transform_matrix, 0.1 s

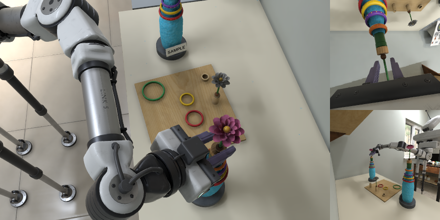R 795 -415 345, 80 39 -46, -44 90 0, 30. Camera 682 -585 817, 4 47 -88, 99 -14 -3
matrix: -0.410 -0.437 0.800 0.795 -0.198 0.899 0.390 -0.415 -0.890 0.002 -0.455 0.345; gripper: 0.030

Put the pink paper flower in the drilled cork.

matrix: -0.410 -0.437 0.800 0.783 -0.198 0.899 0.390 -0.422 -0.890 0.001 -0.455 0.346; gripper: 0.039
